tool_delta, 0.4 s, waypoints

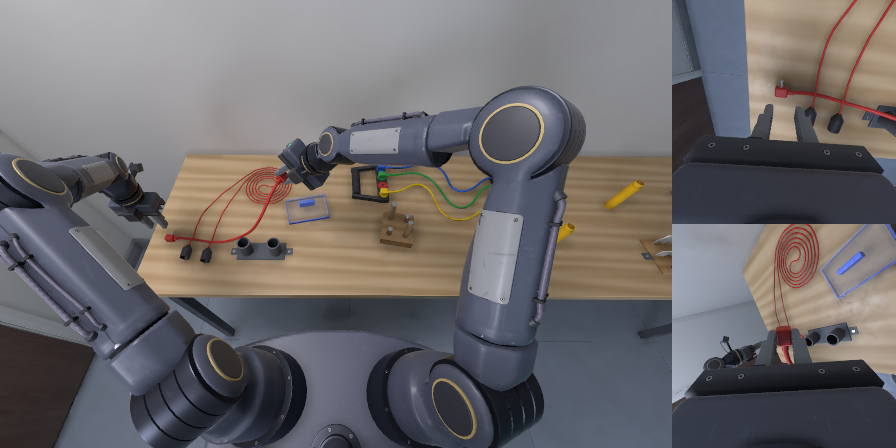R -132 530 493, -64 71 31, 64 71 -31, 21. L -525 685 447, 0 100 0, 100 0 1, 30. Base. Camera 786, 0 84 55, 100 0 0

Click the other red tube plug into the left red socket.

R526545505500500500479 L457551538500500502518 B500500500
